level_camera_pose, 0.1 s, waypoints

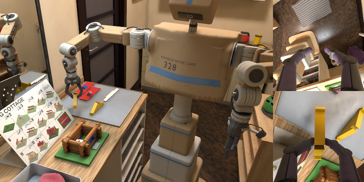R -364 710 1219, 1 100 6, 99 -2 16, 15, tips 0 -14 145, 0 17 146. L 360 574 616, 0 100 0, -68 0 -73, 29, tips 0 23 146, 0 -22 147. Base. Camera 841, 1 48 88, 100 -3 0
R409677555501600506599498516015t500500500i500500500 L590643404500600500432500427029t500500500i500500500 B500500500

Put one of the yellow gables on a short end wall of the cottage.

R415675542503600509592494539000t500531482i500454468 L590643404500600500432500427028
